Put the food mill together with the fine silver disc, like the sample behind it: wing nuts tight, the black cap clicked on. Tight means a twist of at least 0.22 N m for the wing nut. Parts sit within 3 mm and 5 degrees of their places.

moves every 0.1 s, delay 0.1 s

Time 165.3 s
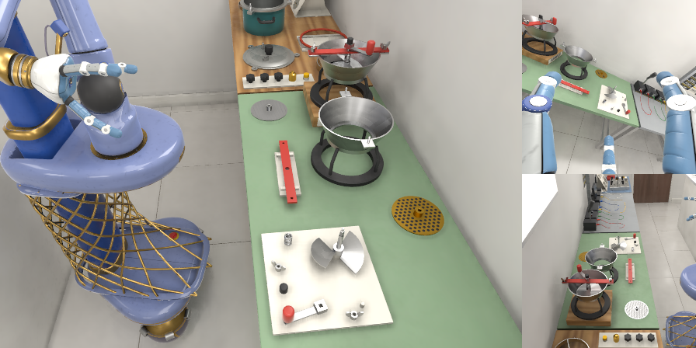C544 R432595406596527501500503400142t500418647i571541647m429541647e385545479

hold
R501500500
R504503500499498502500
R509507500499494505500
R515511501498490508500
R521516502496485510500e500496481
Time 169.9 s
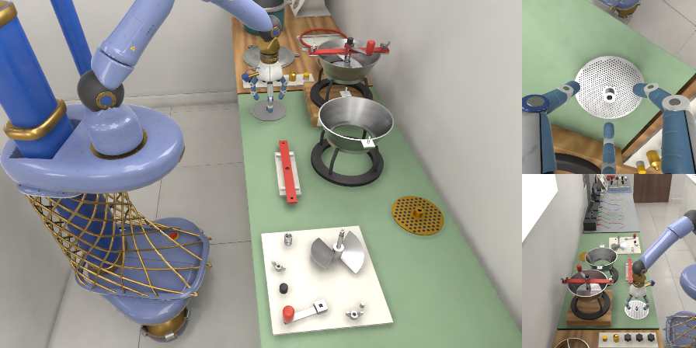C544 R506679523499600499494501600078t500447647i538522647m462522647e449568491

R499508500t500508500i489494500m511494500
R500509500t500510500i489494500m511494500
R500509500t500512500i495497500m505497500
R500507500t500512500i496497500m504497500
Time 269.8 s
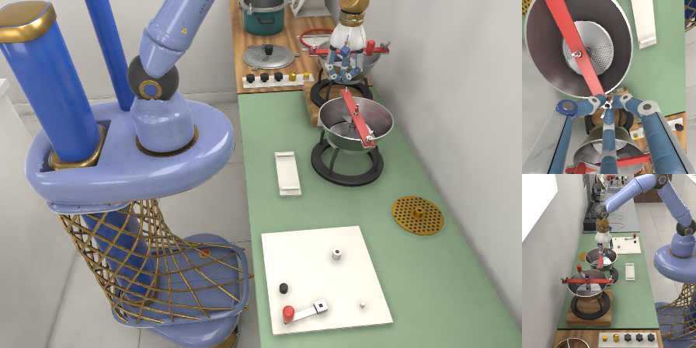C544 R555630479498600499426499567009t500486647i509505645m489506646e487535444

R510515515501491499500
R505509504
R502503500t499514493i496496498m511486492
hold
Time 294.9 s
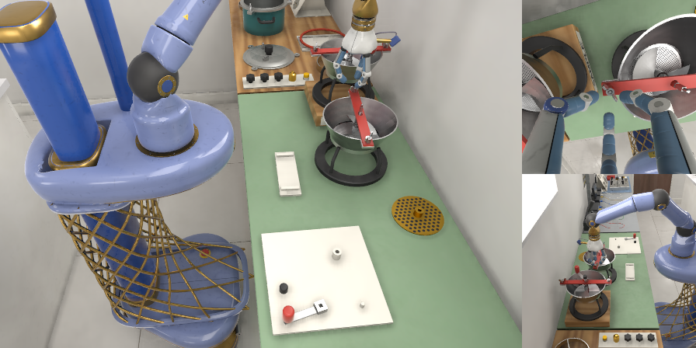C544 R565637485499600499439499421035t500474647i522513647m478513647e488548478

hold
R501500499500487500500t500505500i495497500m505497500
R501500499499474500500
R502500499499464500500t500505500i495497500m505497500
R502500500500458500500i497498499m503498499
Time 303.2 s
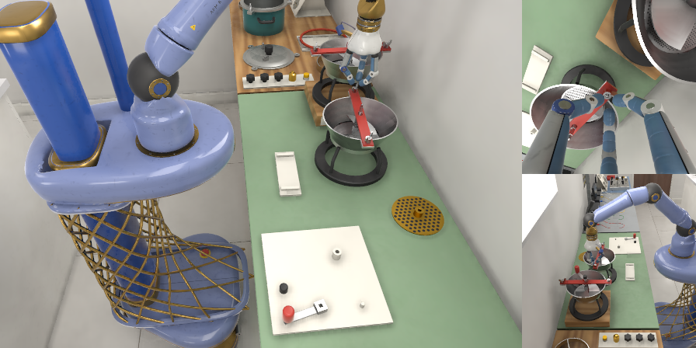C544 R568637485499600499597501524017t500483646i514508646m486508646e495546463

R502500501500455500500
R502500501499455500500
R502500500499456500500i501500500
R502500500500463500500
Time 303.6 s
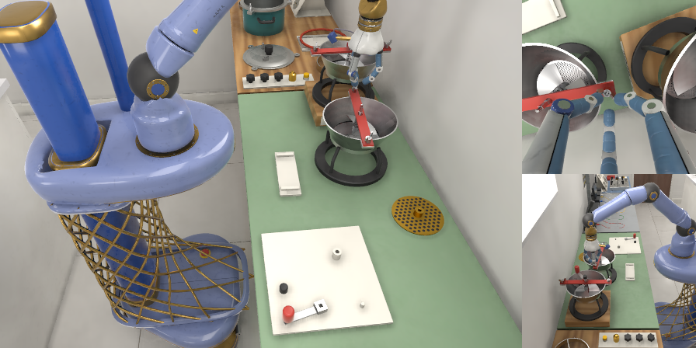C544 R569637485499600499563502578019t500482647i515509646m485509646e497547460

R502501501500471500500
R501504501500483500500
R500508500
R500510500
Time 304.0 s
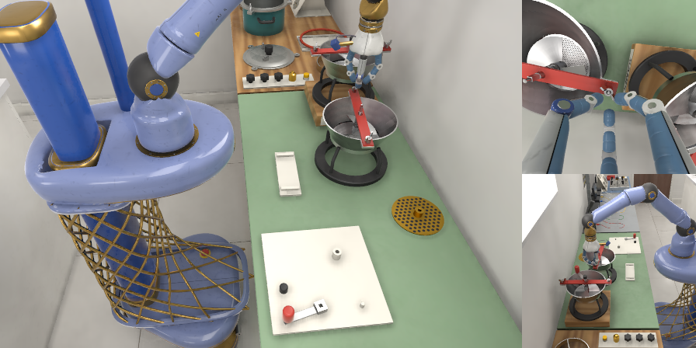C544 R570638485499600499531501595020t500482647i516509646m485509646e499548457

R500510500
R500506500
hold
hold
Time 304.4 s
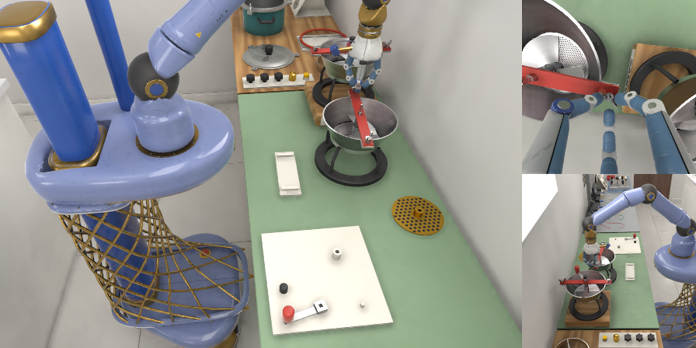C544 R570642485499600499531501595020t500482647i516509646m485509646e500549458

R500500499500507499500
R500500499500515500500
R500499498500524500500
R500500497500531500500
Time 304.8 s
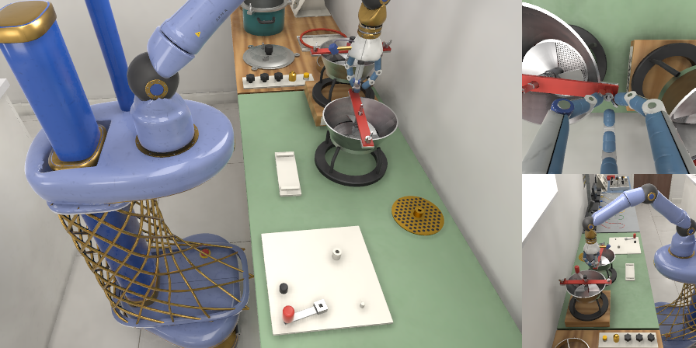C544 R570642485499600499545502589020t500482647i516509646m485509646e499548458

R500500497501535500500
R499500497501536500500
R499500497500535500500i498501500
R499500498500535500500
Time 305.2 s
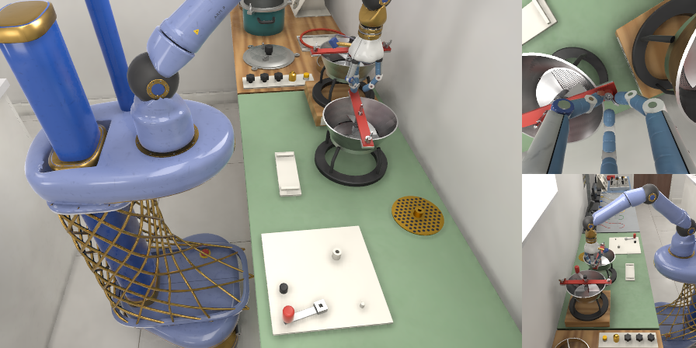C544 R570642484499600499583501556021t500482647i517509647m485509646e498548460

R499500498500535500500i497501500
R498500498500535500500
R498500498501535500500t500501500
R498500498501535500500e494499510
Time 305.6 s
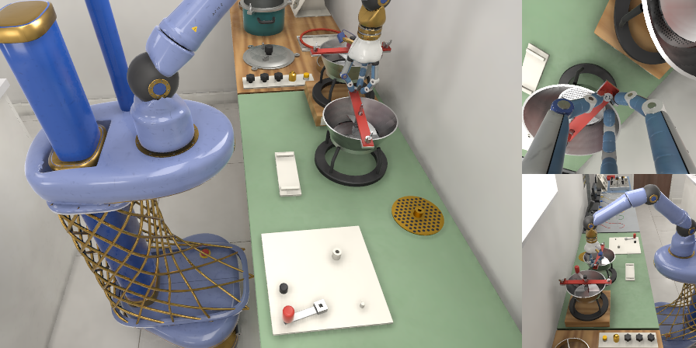C544 R569642483499600499600501508020t500481647i516509647m485509646e497548463

R497499499500535500500i498500499
R497500500500536500500
R497500500500535500500t500501499
R498500500500535500500
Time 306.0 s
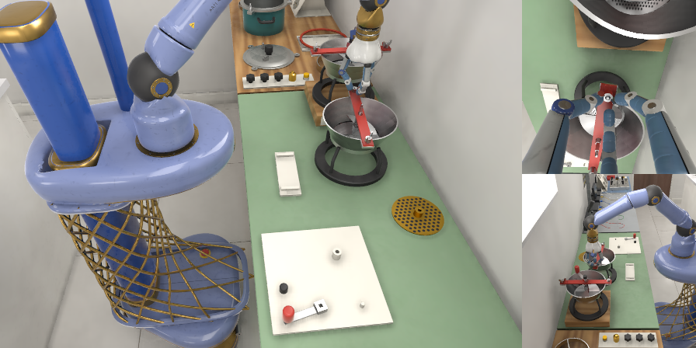C544 R568642482499600499590501457020t500482647i516510647m485509646e494547467

R498500501500535500500
R498499501500536500500i497499499
R498499502500535500500
R498500502501536500500
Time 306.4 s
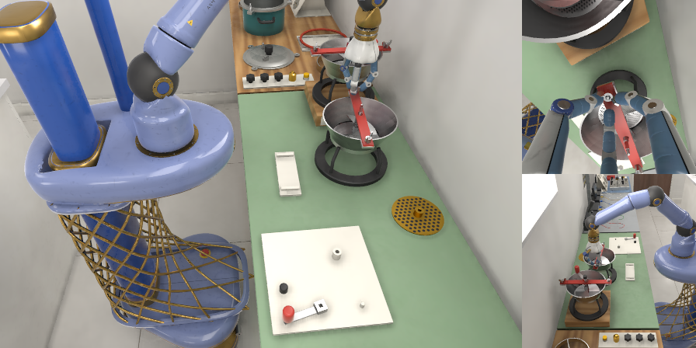C544 R567642482499600499557500418021t500482646i517509647m485509646e493547470

R498500502501536500500
R499499503500536500500i495500498
R500500503500536500500t500499501
R500500503500534500500i492500498
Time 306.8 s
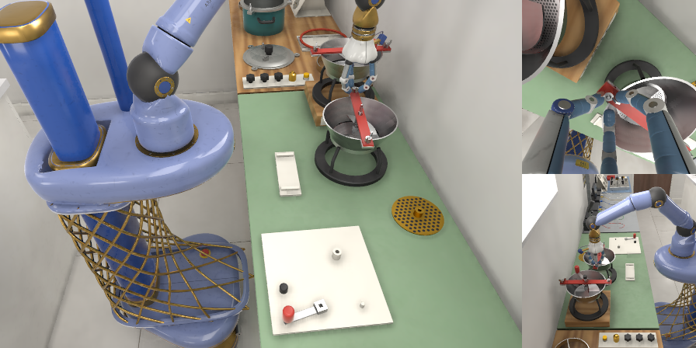C544 R565642483499600499510499400021t500484646i520509648m485509646e491548473

R501500502500521500500i491499497
R502500501t500497501i488500497
R502500500500502499500i486500496
R500500500500500500500t500496501i485500495
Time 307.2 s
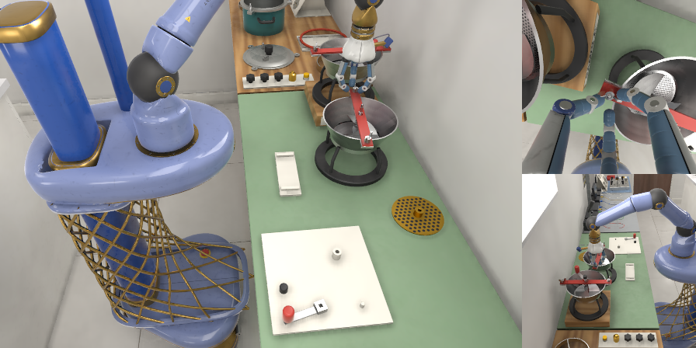C544 R565641483499600499485499401023t500484646i523509648m485509646e490548476

Rt500496501i483500495
Rt500496501i482500494
Ri481500494
Rt500495502i480500494
Rt500494502m498500501
R500500499500494500500t500487502i485504494m493503501
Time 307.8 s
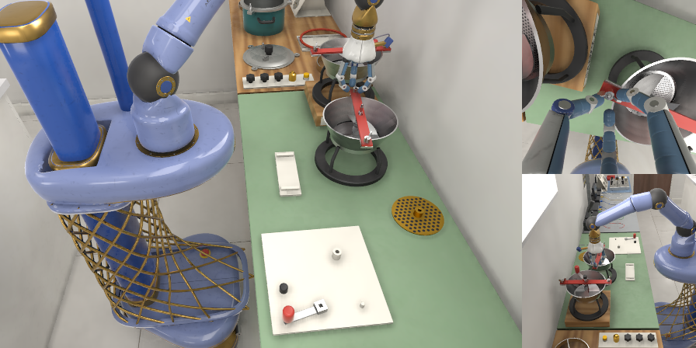C544 R565641483499600499486499401023t500483646i522508648m485509646e490548476

R500500499500483500500t500483501i487506494m492505500
R500492499500482500500t500482501i488507494m493504500
R499481498t500486501i490507495
R493473485501498496500t500500499i493505496
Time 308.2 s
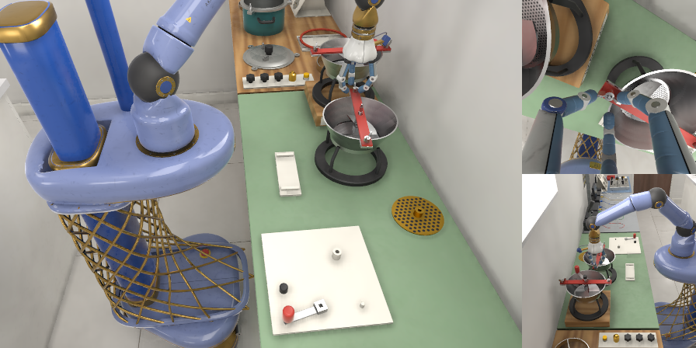C544 R566641483499600499504499400037t500469647i518512646m478513647e490548474

R487473467504501488500t500506499i503501500
R481481450506502478500t500508500i511498504
R477491440506503471500t500505500i511497504
R474498437503503470500i508498503
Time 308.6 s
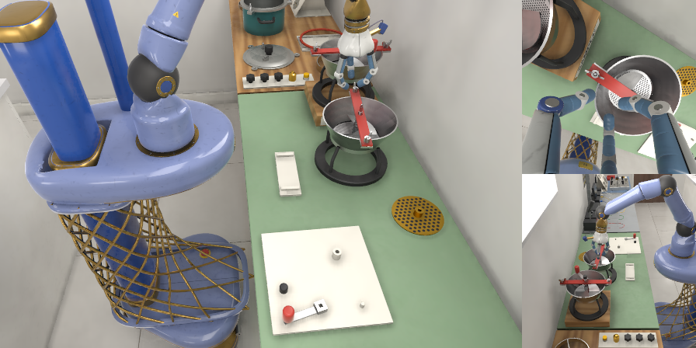C544 R561631471516599504504503400037t500470647i516516644m476513647e477533464

R474502437500504473500
R476505437496504481500
R478507437493505491500
R479509437492506498500
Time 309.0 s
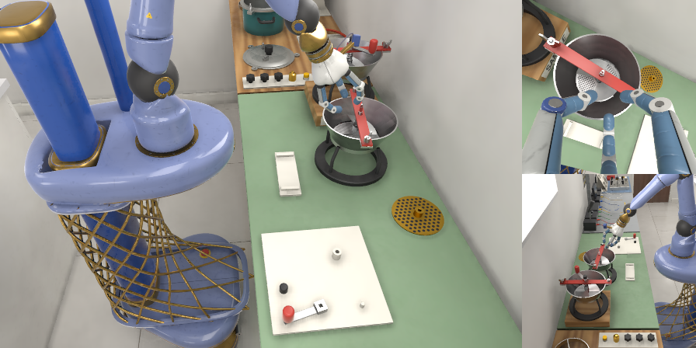C544 R551631446552585504502503400039t500472647i523514647m476514647e458522444

R479510437492506501500
R480511437492506502500
R480512437492506503500
R481513440492506503500
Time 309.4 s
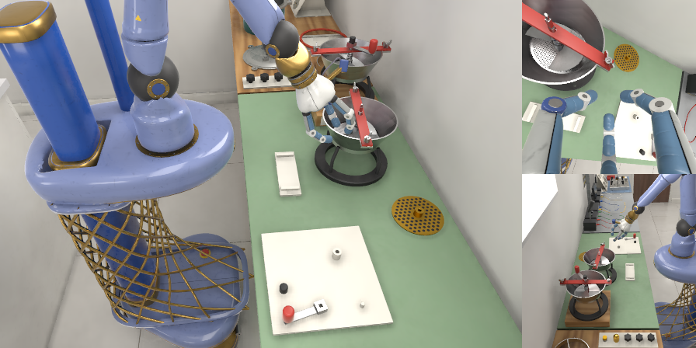C544 R541634420553585491494493400039t500472647i523514647m476514647e453521437

R482513446492505503500
R483513449493505503500
R482514445493505503500
R479516440493506503500
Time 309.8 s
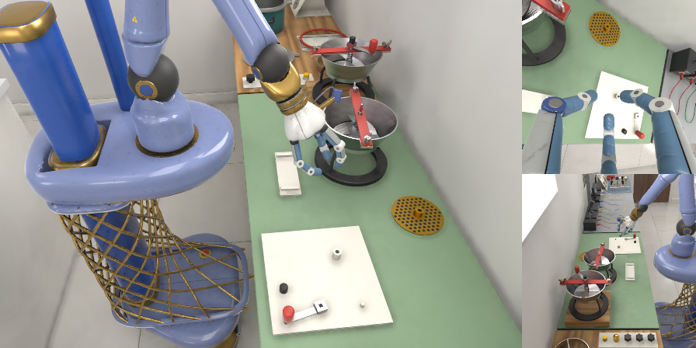C544 R533638397548585479487483402039t500472647i523514647m476514647e456521432

R477517438493506503500
R478518438494506505500
R479519439499505509500
R480520440504505514500
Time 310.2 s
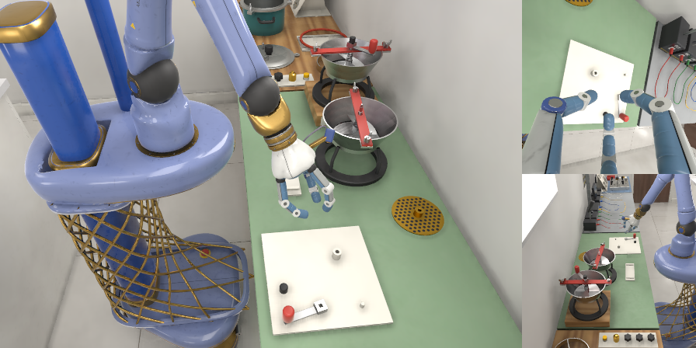C544 R524645372542585468481474405039t500472647i523514647m476514647e460524419

R481522439512504520500
R483525441518503523500
R483530445520503522500
R485533454518502518500
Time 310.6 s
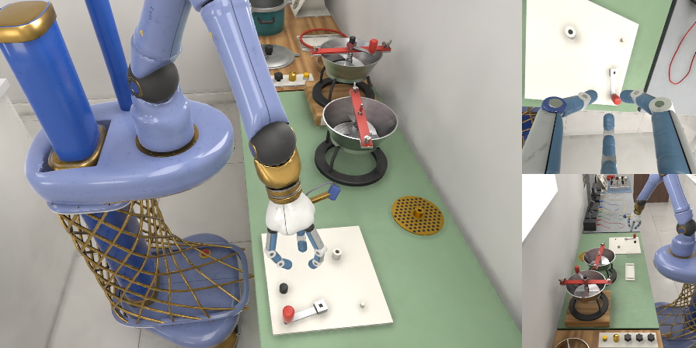C544 R515655348516597482482485403039t500472647i523514647m476514647e475534406

R490531471511501511500
R496525486505501505500
R499513496
hold
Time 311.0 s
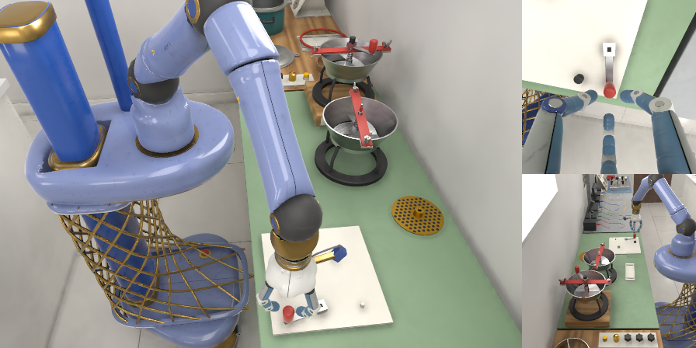C544 R510668335498600501481501402039t500472647i523514647m476514647e485550390

R500500501
hold
hold
hold
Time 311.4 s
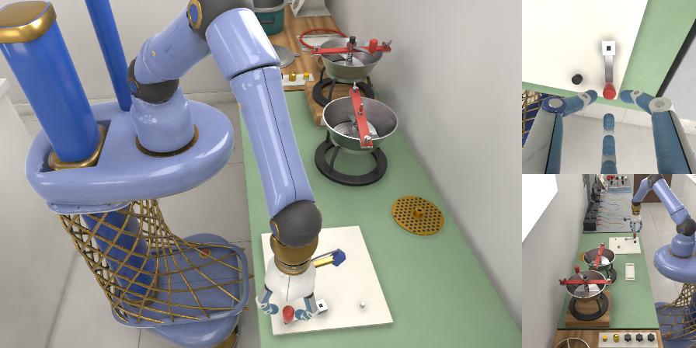C544 R510669335498600501481501402039t500472647i523514647m476514647e485551390

hold
R502506500
R503513501500499499500
R503517501
R501516501
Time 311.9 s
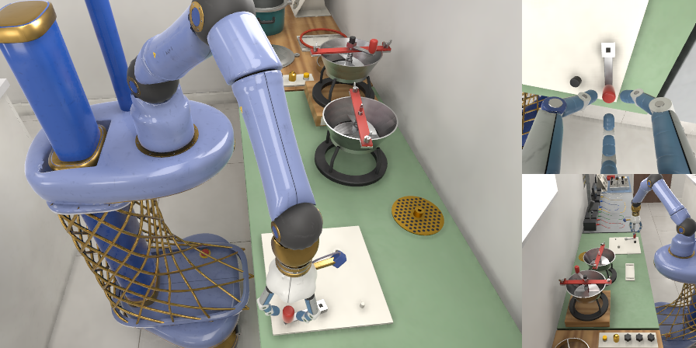C544 R510672335499600501482500402039t500472647i523514647m476514647e486552389

R501514500499499500500
R500513500
R500508500
hold
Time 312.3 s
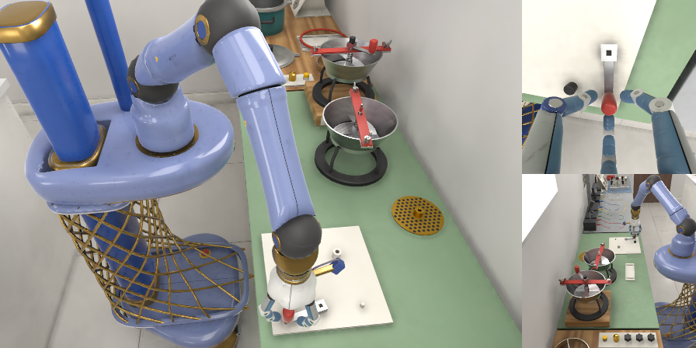C544 R511678335499600500483500402039t500472647i523514647m476514647e488556387

hold
hold
Rt500503500i498498500m503499500
Rt500505500i496497500m505497500
Rt500505500i496497500
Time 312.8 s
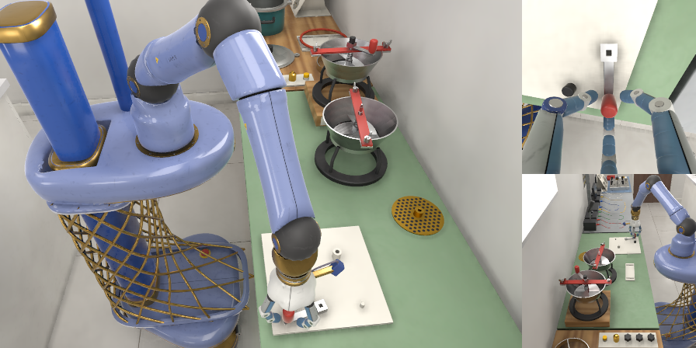C544 R511679335499600500483500402036t500474647i523513647m477513647e488556387

Rt500505500i495498500m505497500
Rt500505500i495498500m505497500
Rt500505500i495498500m505497500
Rt500505500i495497500m505497500
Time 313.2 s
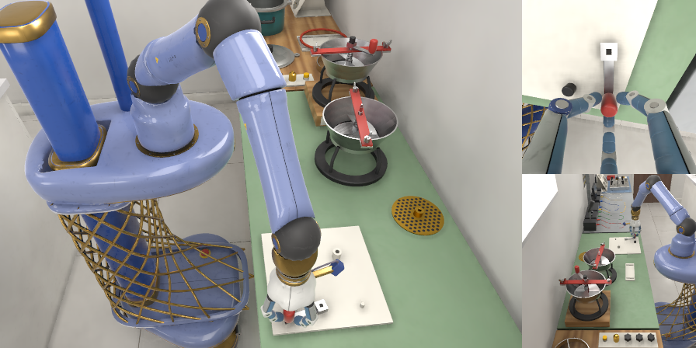C544 R511679335499600500483500402024t500480647i517510647m483510647e488556387

Rt500505500i495497500m501499500
Rt500504498i494496497m507496496
Rt500511494i486491491m516491490
Rt500513492i483490488m519489488
Ri483491490m518490490
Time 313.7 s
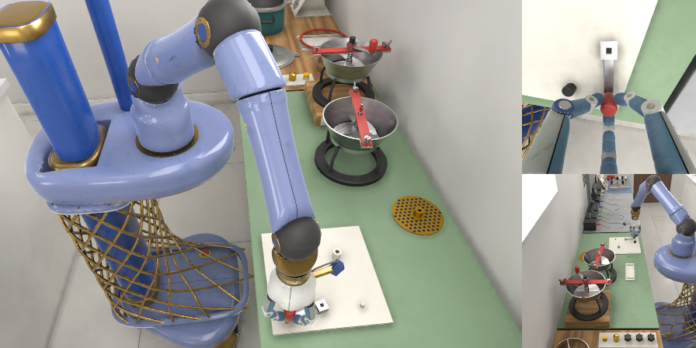C544 R511679335499600500483500402018t500483646i515509646m485508646e488556387

hold
Rt500513494i484491491
hold
hold
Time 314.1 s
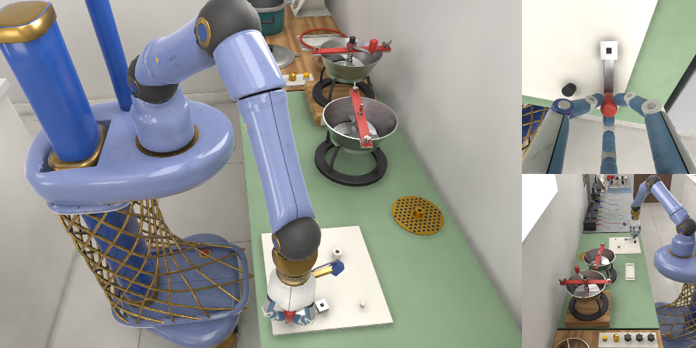C544 R511679335499600500483500402018t500483646i515508646m485508646e488556387

R500499500
R500497500
R500490500
R500482502500501500500
R502471507
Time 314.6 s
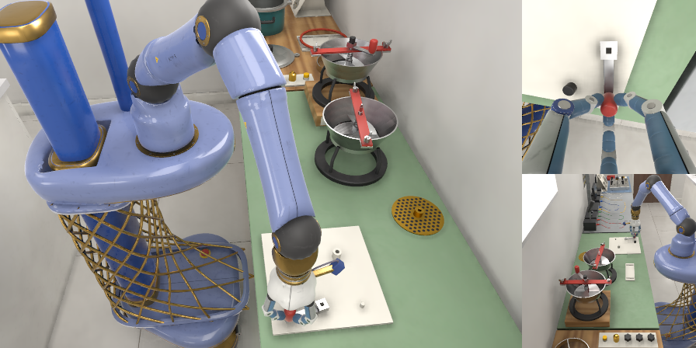C544 R511677335499600500483500402018t500483646i515508646m485508646e487555387

R504464514500502500500i483490490m518490490
R507458527501503500500t500516492i480489488m520489488
R511458539501503500500t500518491i478488486m522487486
R514461547500504500500t500518490i477487485m523487485
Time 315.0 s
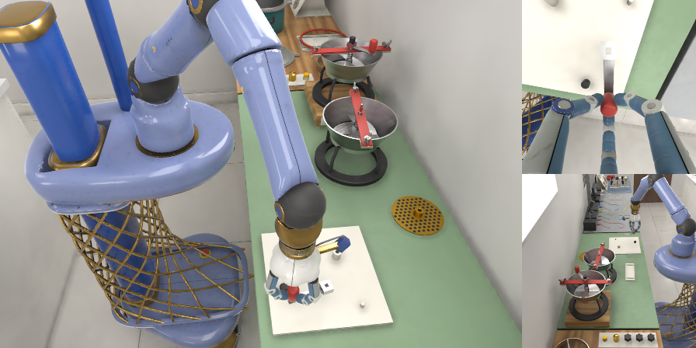C544 R513663341499600500480500402018t500483646i515508646m485508646e485546396

R515465552501505500500
R515469555501505500500
R516472555501505500500
R516474557501505500500
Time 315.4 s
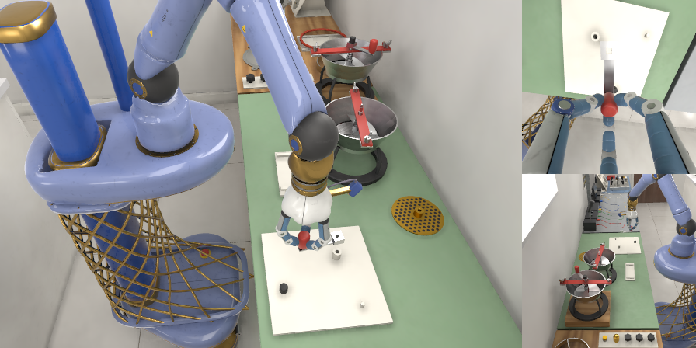C544 R519648362500600499474499404017t500483646i514509646m485508646e480534413

R516476557501506500500
R517478558501506500500
R517479558501506501500
R517481558501506501500
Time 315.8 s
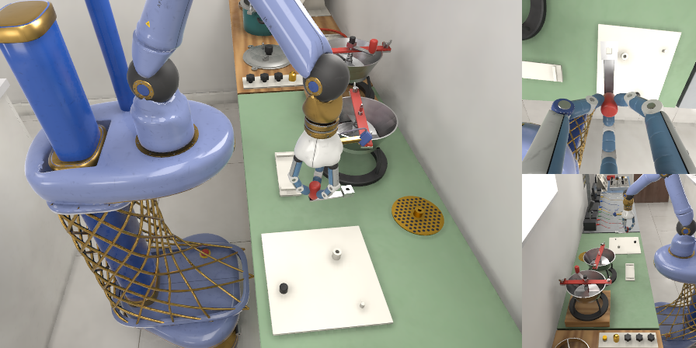C544 R526638385500600499466499406017t500484646i514509646m485508646e473527427

R516482558501505500500
R516483559502505500500
R517485560502505500500
R517486560501505500500
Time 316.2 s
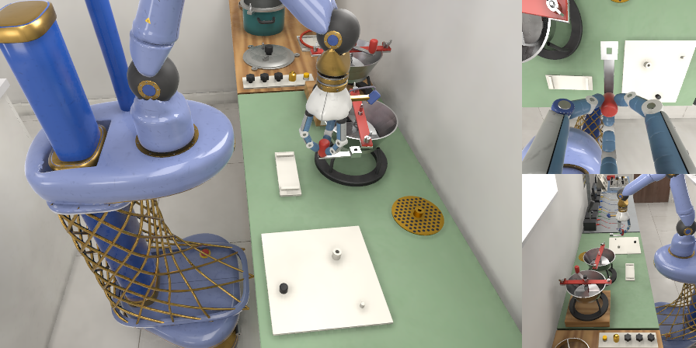C544 R533630410499600499458499409017t500484646i514509646m485508646e468525435

R517488560501505500500
R517490559501505500500
R517492560501504500500
R516496557501503500500
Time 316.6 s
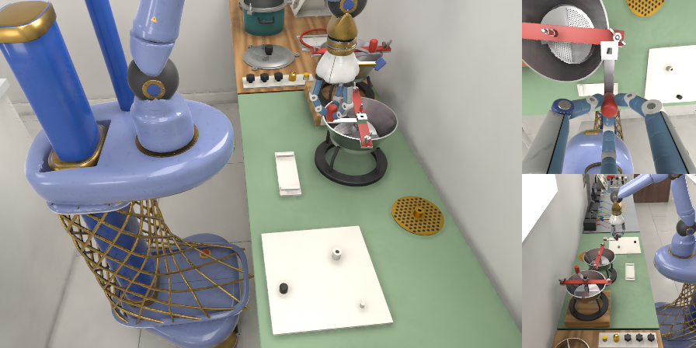C544 R542625438499600499451498413017t500484646i514509646m485508646e470525443

R514502552501503499500
R510509535
R505514517
R502510506501500500500
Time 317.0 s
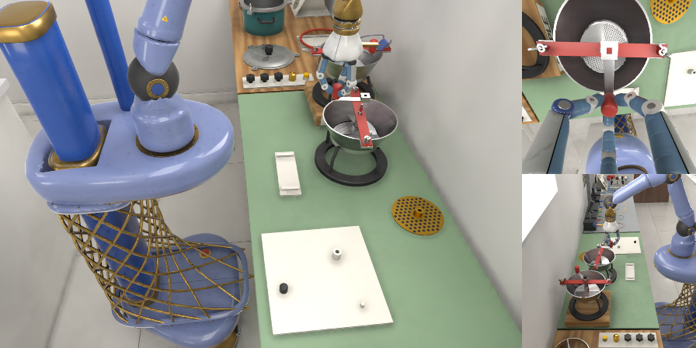C544 R547626455499600499448499415017t500484646i514509646m485508646e474528448

hold
hold
hold
hold
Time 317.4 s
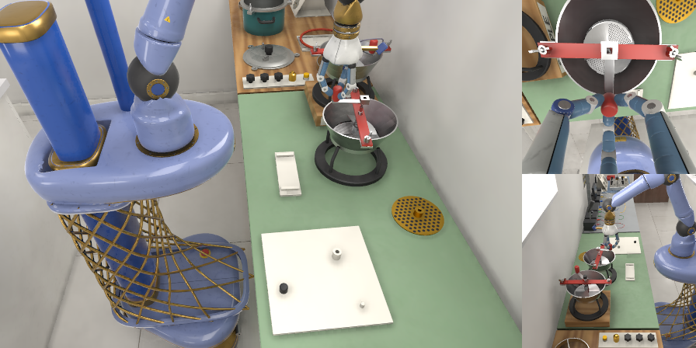C544 R548628457499600499448499415017t500484646i514509646m485508646e475528449

hold
hold
R499501500t500517491i477486484m524488485
R498502502500501501500
R498504502500501502500
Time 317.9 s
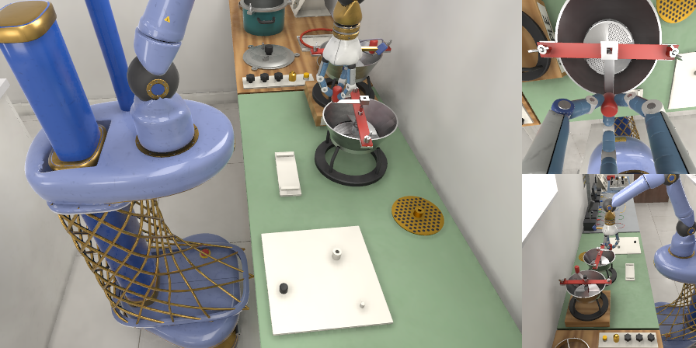C544 R548629457499600499448499415017t500484646i514509646m485508646e475528449

R499505501
R500506500
R500505500
R500505500
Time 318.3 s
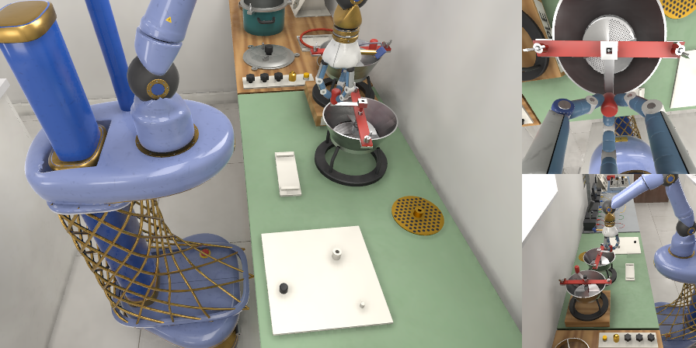C544 R547631457497600499447498415017t500484646i514509646m486508646e476529450

R500505499
R500506499
R500506500
R500505500
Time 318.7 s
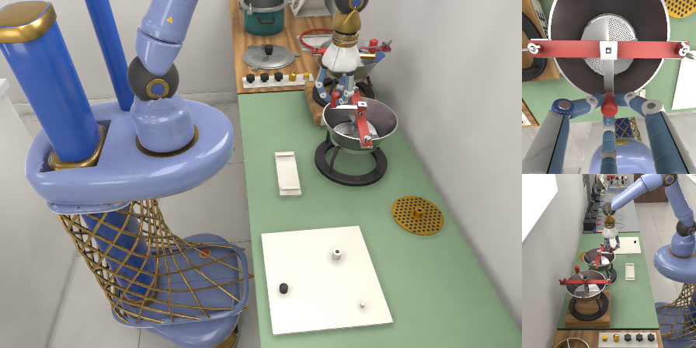C544 R547634457497600500447498415017t500484646i514509646m486508646e477530450

R500505500
R500505500
R500505500
hold
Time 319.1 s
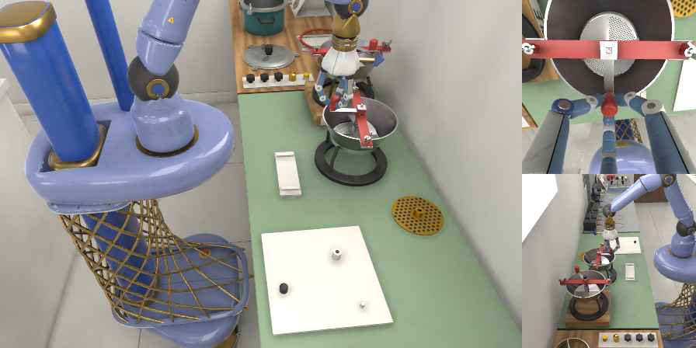C544 R547636457497600500447498415017t500484646i514509646m486508646e479530450

R500501500
hold
hold
hold
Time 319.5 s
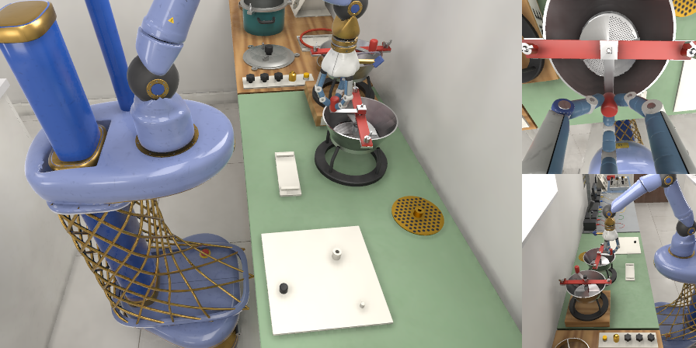C544 R547637457498600500447498415017t500484646i514509646m486508646e479531450

Rt500509496i488492493m513494494
Rt500501500i499500500m501500500
Rt500499500i501500500m499500500
Rt500498500i501501500m499500500
Rt500498499i501500499m499500499
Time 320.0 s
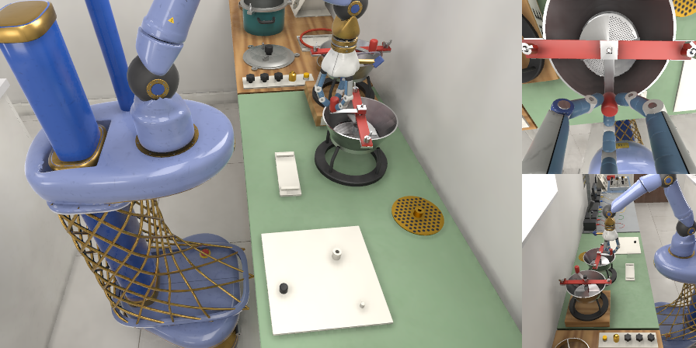C544 R547637457498600500447498415021t500482646i516510647m484509647e479531450

Rt500498499i502501499m498501499
Rt500491500i508504500m492505499
Rt500492501m491506500
hold
